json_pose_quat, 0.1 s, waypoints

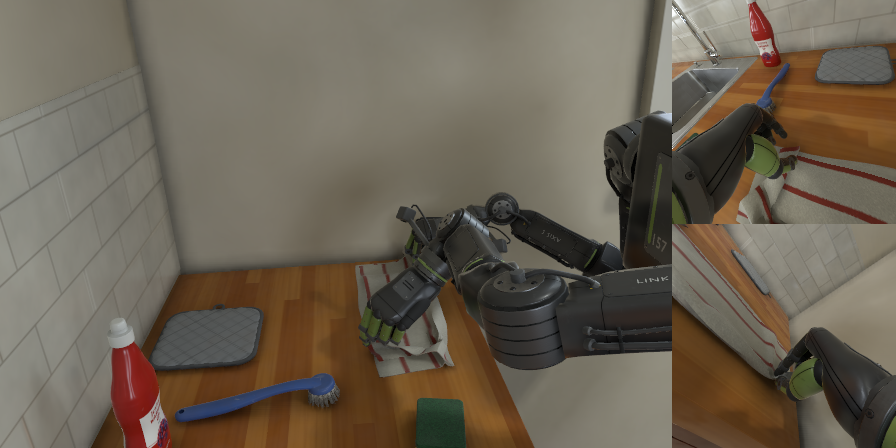R 378 -459 931, 46 -23 -85, 89 13 45, 0, tips 10 30 123, 19 39 121, 6 45 63, -10 43 56, -22 42 51. L 478 -172 953, 26 -25 -93, -77 -63 -5, 18, tips 15 -23 124, 15 -70 126, 6 -44 74, -10 -40 66, -21 -39 60. Camera 524 632 1495, 1 -92 -39, -100 2 -7
{"right": {"position": [0.378, -0.459, 0.931], "rotation": [0.259, 0.657, 0.704, 0.075], "gripper": 0.000, "thumb": [0.010, 0.030, 0.123], "index": [0.019, 0.039, 0.121], "middle": [0.006, 0.045, 0.063], "ring": [-0.010, 0.043, 0.056], "little": [-0.022, 0.042, 0.051]}, "left": {"position": [0.478, -0.172, 0.953], "rotation": [0.059, 0.886, -0.425, 0.177], "gripper": 0.018, "thumb": [0.015, -0.023, 0.124], "index": [0.015, -0.070, 0.126], "middle": [0.006, -0.044, 0.074], "ring": [-0.010, -0.040, 0.066], "little": [-0.021, -0.039, 0.060]}}

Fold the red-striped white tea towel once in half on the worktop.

{"right": {"position": [0.378, -0.459, 0.930], "rotation": [0.256, 0.657, 0.705, 0.075], "thumb": [0.016, 0.040, 0.121], "index": [0.020, 0.034, 0.119], "ring": [-0.010, 0.043, 0.055]}, "left": {"position": [0.478, -0.174, 0.934], "rotation": [0.071, 0.900, -0.385, 0.193], "thumb": [0.015, -0.023, 0.125], "index": [0.015, -0.070, 0.125], "middle": [0.006, -0.044, 0.073], "ring": [-0.010, -0.041, 0.066], "little": [-0.021, -0.039, 0.059]}}
